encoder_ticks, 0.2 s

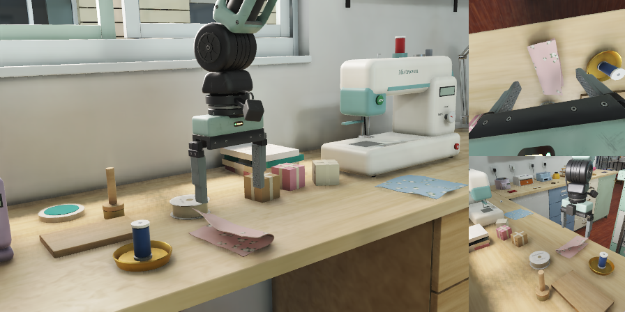R joints 10 51 15 97 -21 34 12, 753 -111 91, 0 0 -100, -10 100 0, 110. Torso joints 793. Camera 124 300 293, 82 -54 -19, -56 -83 -4
2161,2629,2223,3155,1805,2439,2186,110,793

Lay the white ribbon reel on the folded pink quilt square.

2161,2621,2224,3149,1807,2446,2185,110,793
